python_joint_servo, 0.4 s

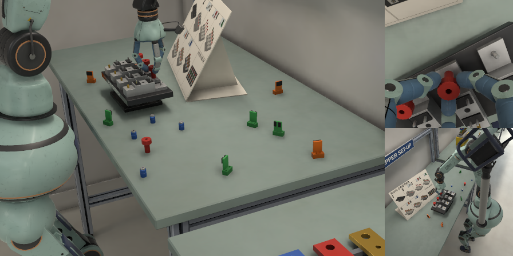R joints -12 8 126 -2 39 162, 351 73 108, 0 0 -100, -86 -52 0, 22, tips 0 -19 146, 16 9 147, -17 9 146. Torso joints 285. Base. Camera -180 -1578 724, 33 84 -43, 92 -39 -6
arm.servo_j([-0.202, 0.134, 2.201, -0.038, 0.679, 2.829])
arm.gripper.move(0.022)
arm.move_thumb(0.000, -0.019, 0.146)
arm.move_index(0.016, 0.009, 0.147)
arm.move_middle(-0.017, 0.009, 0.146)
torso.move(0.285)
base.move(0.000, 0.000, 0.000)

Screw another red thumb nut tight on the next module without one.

arm.servo_j([-0.202, 0.134, 2.202, -0.038, 0.679, 2.892])
arm.gripper.move(0.030)
arm.move_thumb(0.000, -0.023, 0.146)
arm.move_index(0.021, 0.012, 0.147)
arm.move_middle(-0.020, 0.011, 0.146)
